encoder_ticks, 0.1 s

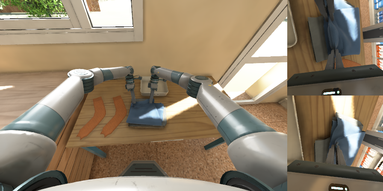R joints 73 9 -91 47 -77 92 -51, 636 -60 75, -46 14 -88, -88 0 47, 7. L joints 78 12 -105 52 116 -85 -52, 631 79 76, -46 -15 -88, -88 -2 47, 4. Torso joints 706. Base. Head 0 49. Camera 136 0 728, 66 0 -76, 0 -100 0
2876,2154,1012,2588,1175,3100,1464,7,2938,2186,852,2634,3368,1078,1459,4,706,0,0,2048,2049,2603

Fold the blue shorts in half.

2876,2147,1010,2570,1172,3102,1455,6,2934,2178,851,2616,3366,1074,1449,0,706,0,0,2048,2049,2603
